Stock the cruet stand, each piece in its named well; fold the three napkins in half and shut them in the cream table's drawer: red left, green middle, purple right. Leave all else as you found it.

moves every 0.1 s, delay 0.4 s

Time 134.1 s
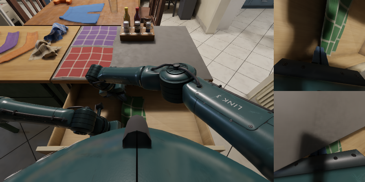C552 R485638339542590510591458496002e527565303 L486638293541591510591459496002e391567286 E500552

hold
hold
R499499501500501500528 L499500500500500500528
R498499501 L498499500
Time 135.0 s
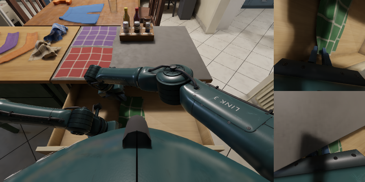C552 R484638340542590510591459495018e525565302 L484638293542590510591458496021e390566285 E500552

hold
hold
R497498501e496507495 L494499501
Re496513493 L490497501
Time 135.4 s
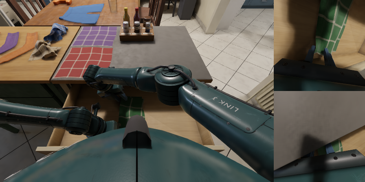C552 R483638340541590510591459495030e524565302 L483638293542590510591458496030e389565284 E500552

L493498500
hold
L499500500
hold
hold
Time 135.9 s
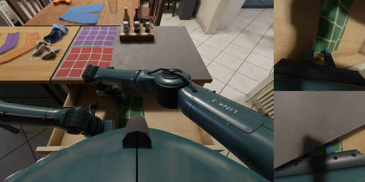C552 R482637340541590510591459495030e524568300 L481638293542590510591458496030e387564283 E500552

R500497499499500501500 L499497500500500502500
R500493496499500504500 L497493500500500505500
R500489495499500506500 L496489500499499507500
R500487495499500507500 L495486500499499509500
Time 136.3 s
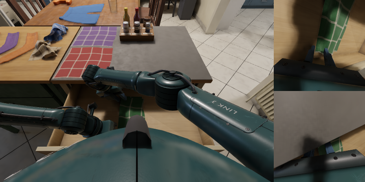C552 R482637340541590511591459496030e524568300 L480637293542590510591458496030e386564282 E500552

R500485496499500509500 L496485500499500510500
R501484498499499510500 L496484500498499510500
R501483498499499510500 L495482500498499510500e512486516
R500482498499499509500e522500506 L494481501498499510500e511484516
